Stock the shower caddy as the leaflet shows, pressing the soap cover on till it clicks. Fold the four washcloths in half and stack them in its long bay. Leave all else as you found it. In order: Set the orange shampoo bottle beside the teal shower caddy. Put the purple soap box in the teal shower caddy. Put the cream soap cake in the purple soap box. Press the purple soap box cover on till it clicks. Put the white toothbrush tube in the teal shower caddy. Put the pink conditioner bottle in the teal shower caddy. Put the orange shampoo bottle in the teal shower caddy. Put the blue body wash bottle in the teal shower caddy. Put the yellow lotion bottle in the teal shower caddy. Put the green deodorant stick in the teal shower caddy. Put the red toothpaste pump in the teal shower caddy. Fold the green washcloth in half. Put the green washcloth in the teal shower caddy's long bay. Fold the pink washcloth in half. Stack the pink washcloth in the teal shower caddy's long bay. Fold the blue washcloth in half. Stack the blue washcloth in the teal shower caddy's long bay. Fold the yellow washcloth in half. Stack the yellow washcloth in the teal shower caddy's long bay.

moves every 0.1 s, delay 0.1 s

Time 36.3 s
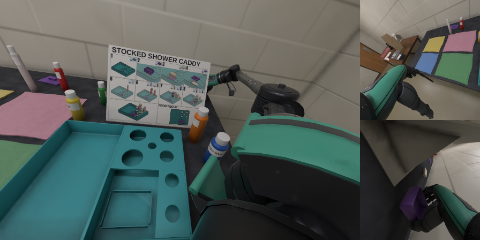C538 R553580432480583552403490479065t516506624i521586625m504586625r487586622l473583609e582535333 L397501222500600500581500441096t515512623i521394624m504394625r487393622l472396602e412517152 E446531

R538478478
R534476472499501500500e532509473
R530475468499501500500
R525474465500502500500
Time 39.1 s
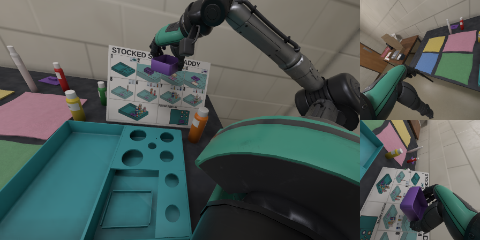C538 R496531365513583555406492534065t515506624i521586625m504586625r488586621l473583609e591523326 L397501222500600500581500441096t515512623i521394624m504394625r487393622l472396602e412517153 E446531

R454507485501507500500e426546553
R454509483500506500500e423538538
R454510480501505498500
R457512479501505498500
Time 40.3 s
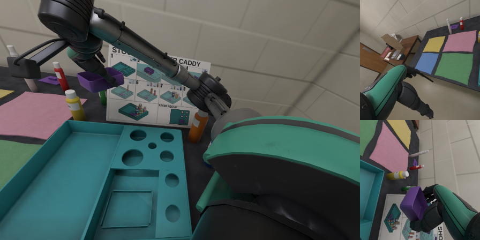C538 R456543346526582552414495551065t515506624i521586625m504586625r488586621l473583609e533540344 L397501222500600500581500441096t515512623i521394624m504394625r487393622l472396602e413517153 E446531

hold
hold
hold
B500503499
B501513493
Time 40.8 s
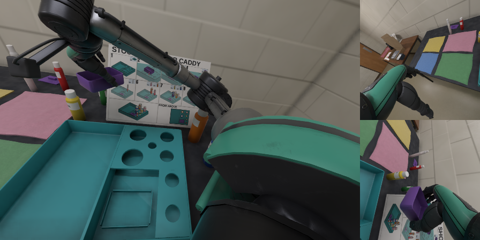C538 R457543346525582552414495551065t515506624i521586625m504586625r488585621l473583609e533540344 L398501222500600500581500441096t515512623i521394624m504394625r487393622l472396602e412517152 E446531

B503527485
B505540479
B506549474
B506553471
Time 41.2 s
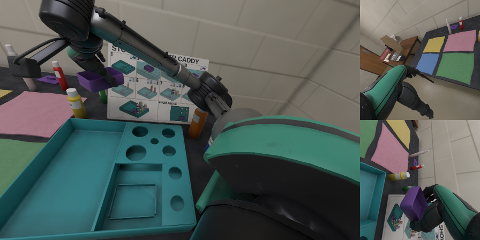C538 R457543346525582551414495551065t515506624i521586625m504586625r488585621l473583609e533540342 L398501222500600500581500441096t515512623i521394624m504394625r487393622l472396602e409517151 E446532

B506552472
B505546475
B504536480
B502522488
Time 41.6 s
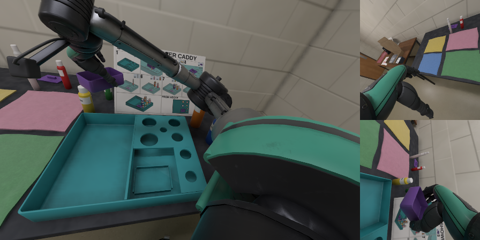C538 R457543346525582552414495551065t515506624i521586625m504586625r488585621l473583609e534540344 L398501222500600500581500441096t515512623i521394624m504394625r487393622l472396602e412517153 E446531

B500510494
B499508491
B498514481
B496523470
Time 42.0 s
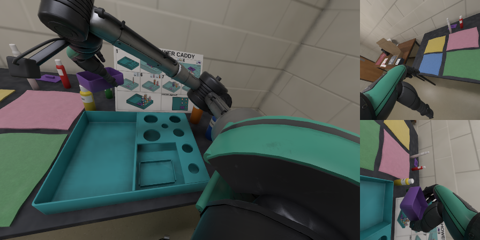C538 R457543346525582551414495551065t515506624i521586625m504586625r488585621l473583609e534540342 L398501222500600500581500441096t515512623i521394624m504394625r487393622l472396602e411517152 E446532

B495531460
R498498496 B495538450
B494543441
B494548433
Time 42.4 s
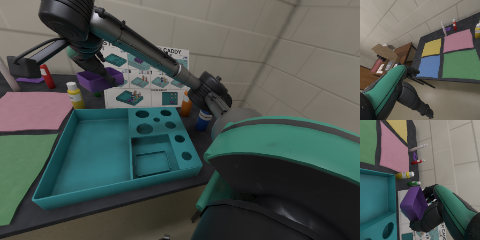C538 R456543346525582552414495551065t515506624i521586625m504586625r488585621l473583609e535540342 L397501222500600500581500441096t515512623i521394624m504394625r487393622l472396602e410517153 E446531

B494553428
B494556425
B493557424
B493557424
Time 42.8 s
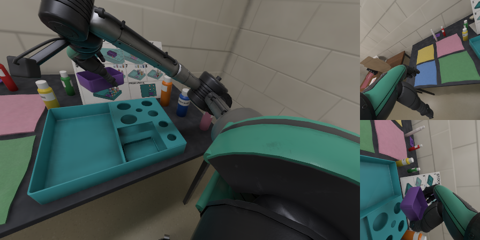C538 R456543347525582552414495551065t515506624i521586625m504586625r488585621l473583609e536540341 L398501222500600500581500441096t515512623i521394624m504394625r487393622l472396602e409517153 E446531

B493555426
B494552431
B494547437
B495542444
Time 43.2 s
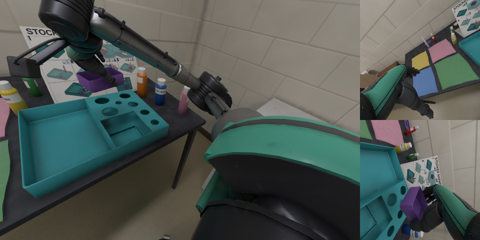C538 R456543346525582552414495551065t515506624i521586625m504586625r488585621l473583609e535540342 L398501222500600500581500441096t515512623i521394624m504394625r487393622l472396602e410517153 E446531

B495535452
B496528462
B497520473
B498511485
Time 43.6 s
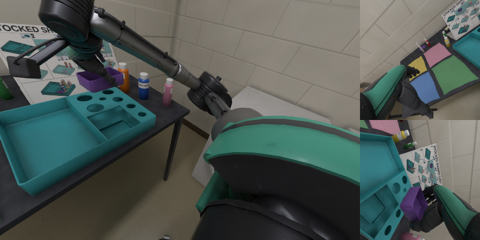C538 R456543346525582552414495551065t515506624i521586625m504586625r488585621l473583609e534540344 L398501222500600500581500441096t515512623i521394624m504394625r487393622l472396602e412517153 E446531

Rt499523498i501488499m500492499
hold
hold
hold
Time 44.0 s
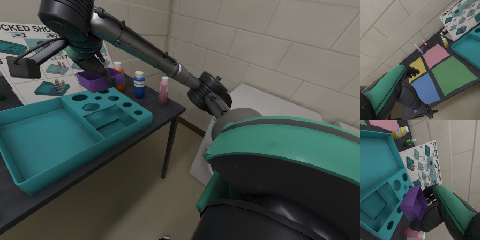C538 R456543346525582551414495551065t515506624i522586625m504586625r488585621l473583609e533540344 L398501222500600500581500441096t515512623i521394624m504394625r487393622l472396602e412517152 E446531

hold
E507500
E530500
E561500
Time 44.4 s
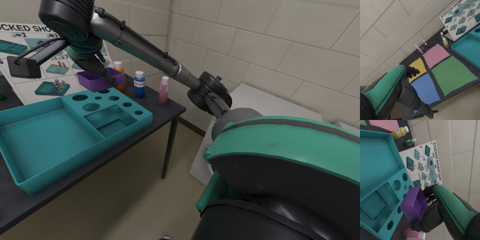C538 R458543347526582551415495552065t515506624i522586625m504586625r488585621l473583609e535540344 L397501224500600500580500440096t515512623i521394624m504394625r487393622l472396602e412517154 E446531

E588500
E598500
Rt501523498i499489500r500497501 E585500
E554500
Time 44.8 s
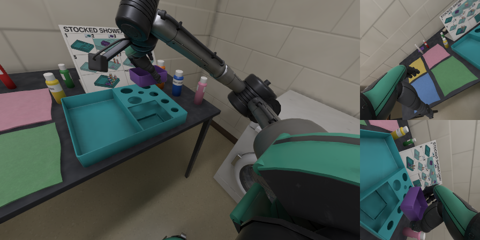C542 R501542356542582539437495578065t515506624i522586625m504586625r488585621l473583609e572539327 L402500261500600500555500416096t515512623i521394624m504394625r487393622l472396602e391516191 E466531

hold
hold
hold
hold
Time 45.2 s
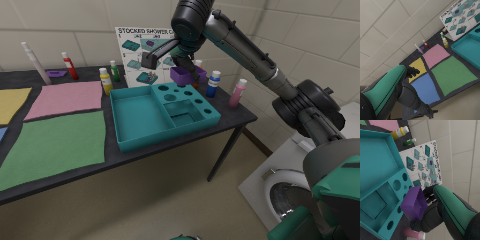C543 R518542356547582533448495586065t515506624i521586625m504586625r487585622l473583609e584539317 L407500275500600500543500410096t515512623i521394624m504394625r487393622l472396602e387516206 E474531

hold
hold
R501514500
R501529500501501500500
R501539500501502500500
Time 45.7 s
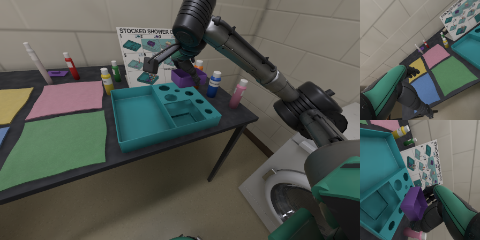C543 R518548356547582533449494586065t515506624i521586625m504586625r487585622l473583609e586541316 L407500275500600500543500410096t515512623i521394624m504394625r487393622l472396602e387516206 E474531

R502541500501502500500
R502540500501502500500
R501537500
R501533500501501500500
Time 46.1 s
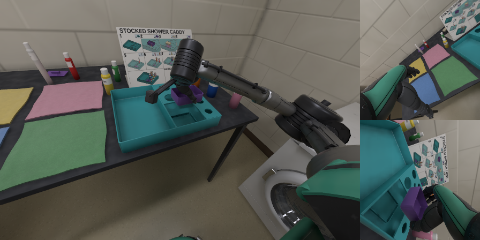C543 R519565356548581533451493587065t515506624i521586625m504586625r487585622l473583609e590548313 L407500275500600500543500410096t515512623i521394624m504394625r487393622l472396602e387516206 E474531

R501528500501501500500e504506496
R500524499
R500519499500501500500
R501511499
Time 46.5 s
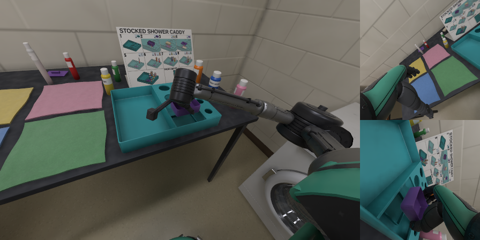C543 R519576356549581533453493588065t515506624i521586625m504586625r487585622l473583609e591551312 L407500275500600500543500410096t515512623i521394624m504394625r487393622l472396602e387516206 E474531

R500503500
hold
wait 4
R501499500
hold
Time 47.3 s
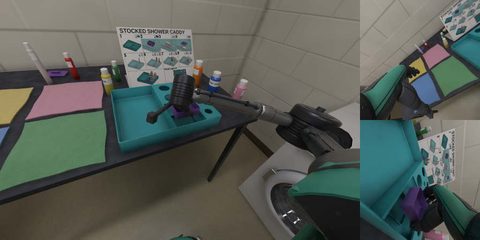C543 R519577356549581533453493588065t515506624i521586625m504586625r487585622l473583609e591551312 L407500275500600500543500410096t515512623i521394624m504394625r487393622l472396602e387516206 E474531

hold
hold
R500504500
R500508500501500501500
R499511500
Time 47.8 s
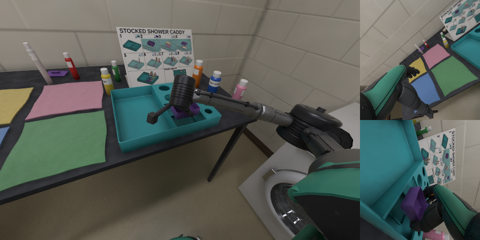C543 R519579356548581533453492588065t515506624i521586625m504586625r487585622l473583609e592552311 L407500275500600500543500410096t515512623i521394624m504394625r487393622l472396602e387516206 E474531

R499511500501499501500
R499512500501499501500
R500513500
R501512500501500500500
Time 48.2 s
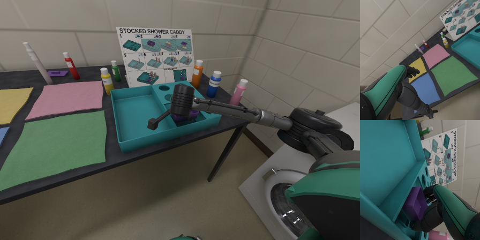C543 R519584356547581535452490587065t515506624i521586625m504586625r487585622l473583609e592553310 L407500275500600500543500410096t515512623i521394624m504394625r487393622l472396602e387516206 E474531

R501512500
R500511499
R500510499
R500508500
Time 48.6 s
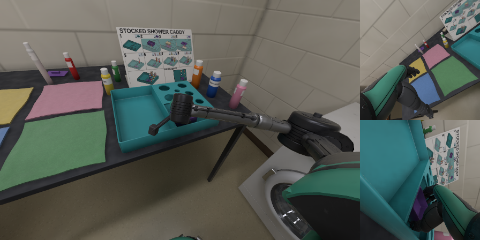C543 R519589356547581535452490587065t515506624i521586625m504586625r487585622l473583609e593555310 L407500275500600500543500410096t515512623i521394624m504394625r487393622l472396602e387516206 E474531

R500507500
R500506500t502523498m499492499r501497499
R500504500
hold
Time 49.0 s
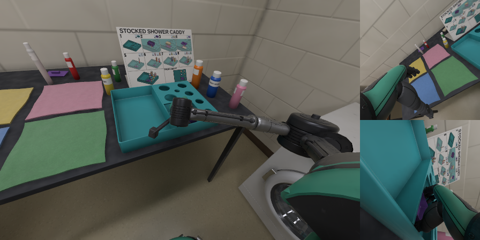C542 R519591356547581535452490587065t514506624i521586625m504586625r487585621l473583609e593556310 L407500275500600500543500410096t515512623i521394624m504394625r487393622l472396602e387516207 E474531

hold
hold
R501501500t505523498i500488499
R501499500
hold
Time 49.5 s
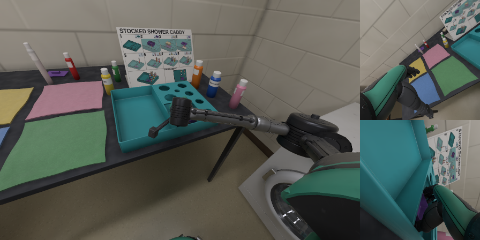C543 R519590356548581535452490587065t514506624i521586625m503586625r487585621l473583609e593556310 L407500275500600500543500410096t515512623i521394624m504394625r487393622l472396602e387516206 E474531

R500499500
hold
R500500500
Rt502518499i499491500m500494499
Rt501506500i500497500m500498500r500499500
Rt500499500i500501500m500501500r500501500
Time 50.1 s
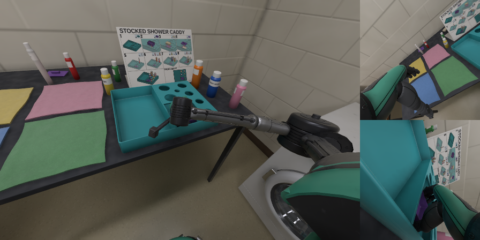C543 R519590356547581535452490587066t515506624i521586625m503586625r488585621l473583609e593556310 L407500275500600500543500410096t515512623i521394624m504394625r487393622l472396602e387516206 E474531

Rt500499500i500501500m500501500r500502500l500502500
Rt500498500i500502500m500502500r500502500l500503500
Rt501498500i500502500m500503500r500503500l500503500
Rt501495500i500506500m500506500r500507500l500507499
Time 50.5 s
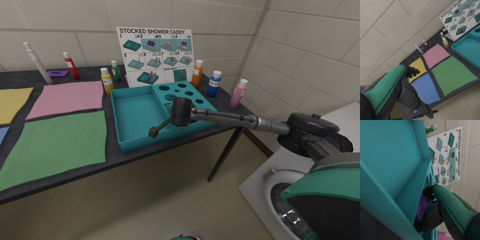C543 R519590356547581535452490587071t515503624i521588625m503589625r487588621l473585609e593556309 L407500275500600500543500410096t515512623i521394624m504394625r487393622l472396602e387516206 E474531

Rt501493500i500507500m500506500r500508500l500511497
Rt500495500i500505500
Rt500499500
hold
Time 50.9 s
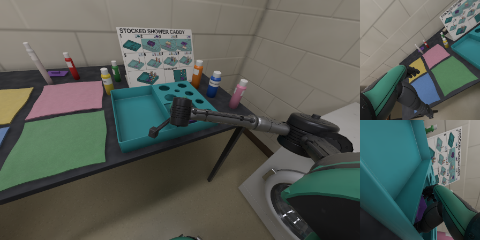C543 R519590356547581535452490587082t515497624i521595625m503595625r487595621l473596606e593556309 L407500275500600500543500410096t515512623i521394624m504394625r487393622l472396602e387516206 E474531

hold
R500486500
R501473500500500501500e501488504
R501463500498500503500
R502460500496501504500
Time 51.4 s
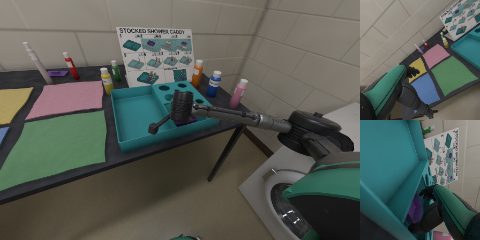C543 R519583356546581535452490587082t515498624i521595625m503595625r487595621l473596606e593552310 L407500275500600500543500410096t515512623i521394624m504394625r487393622l472396602e387516206 E474531

R506458501493501507500
R510460502491502510500
R514462501491502510500
R517465500491502509500
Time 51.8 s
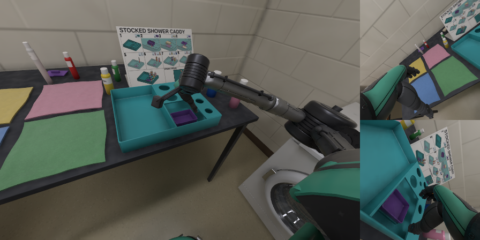C543 R521566356537590525455494589082t515498624i521595625m503595625r487595621l473596606e597546310 L407500275500600500543500410096t515512623i521394624m504394625r487393622l472396602e387516206 E474531

R517470500492501509500
R515474501493501508500
R513480501494501506500
R511484501496501504500
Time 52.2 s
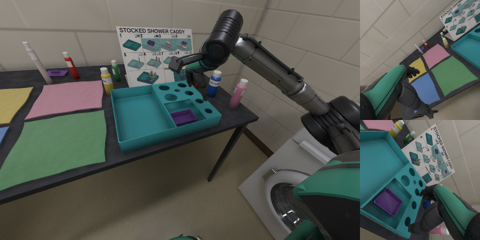C543 R528554356526596514457498590082t515498624i521595625m503595625r487595621l473596606e602541307 L407500275500600500543500410096t515512623i521394624m504394625r487393622l472396602e387516206 E474531

R507491501498501502500
hold
hold
hold
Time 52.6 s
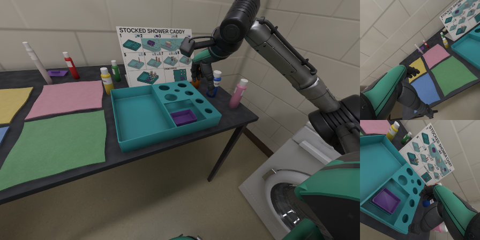C543 R530551356524597511458500591082t515498624i521595625m503595625r487595621l473596606e603541306 L407500275500600500543500410096t515512623i521394624m504394625r487393622l472396602e387516206 E474531

B500500497
B501501491
B503501482
R500500500 B505502473
B507502463
